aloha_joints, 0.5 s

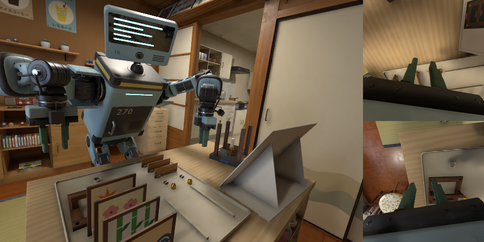R joints 108 88 -67 125 95 -98 36, 379 -424 158, -1 0 -100, -2 100 0, 36. L joints 142 11 -118 77 115 -73 -64, 579 57 136, 0 0 -100, 85 -52 0, 28. Torso joints 327. Base. Camera 957 -531 360, -64 74 -19, 74 67 9
[2.487, 0.197, -2.051, 1.339, 2.015, -1.281, -1.125, 0.25, 1.893, 1.533, -1.167, 2.176, 1.659, -1.712, 0.627, 0.33, 0.327, 0.000, 0.000, 0.000]

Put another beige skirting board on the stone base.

[2.464, -0.082, -2.079, 1.310, 2.062, -1.177, -0.524, 0.25, 1.896, 1.533, -1.165, 2.177, 1.661, -1.714, 0.627, 0.33, 0.326, 0.000, 0.000, 0.000]
